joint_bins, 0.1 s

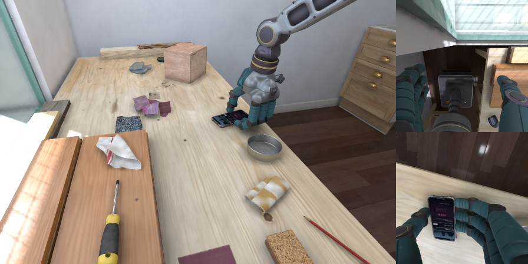R joints -51 -65 -120 75 -69 45 -164, -64 -997 8, 4 -14 -99, -24 96 -14, 71, tips 0 -108 230, 37 -8 216, 0 -9 216, -37 -9 215. L joints -35 52 -15 96 -10 42 123, 646 -92 237, 0 0 -100, 0 -100 0, 202, tips 0 120 232, 37 -117 234, 0 -117 234, -37 -117 234. Torso joints 171. Camera 317 -334 480, -22 -79 -58, -97 26 2

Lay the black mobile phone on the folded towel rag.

128 129 129 128 128 128 128 71 128 128 128 128 128 128 128 128 128 128 128 128 128 128 128 128 128 128 128 255 128 128 128 128 128 128 128 128 128 128 128 128 128
